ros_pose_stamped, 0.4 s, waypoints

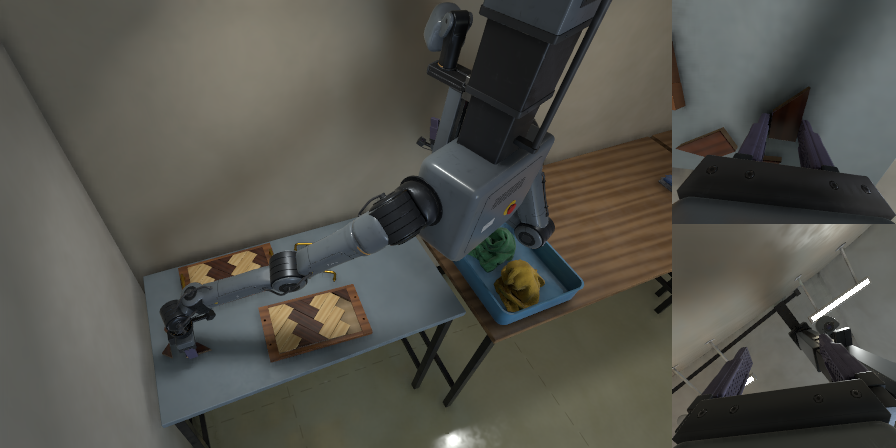R 267 -229 557, 17 13 98, -8 99 -12, 94. L 380 717 21, 0 0 -100, -93 36 0, 42. Camera -336 798 1305, 48 -46 -75, -66 -75 4
right_pose: {position: {x: 0.2671, y: -0.2293, z: 0.5572}, orientation: {x: -0.065, y: 0.087, z: 0.035, w: 0.994}}
right_gripper: {position: 0.0940}
left_pose: {position: {x: 0.3801, y: 0.7173, z: 0.0210}, orientation: {x: -0.567, y: 0.823, z: -0.001, w: 0.000}}
left_gripper: {position: 0.0417}

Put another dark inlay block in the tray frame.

right_pose: {position: {x: 0.2670, y: -0.2294, z: 0.5573}, orientation: {x: -0.065, y: 0.086, z: 0.036, w: 0.993}}
left_pose: {position: {x: 0.3801, y: 0.7173, z: 0.0231}, orientation: {x: -0.567, y: 0.824, z: -0.001, w: 0.000}}
left_gripper: {position: 0.0334}
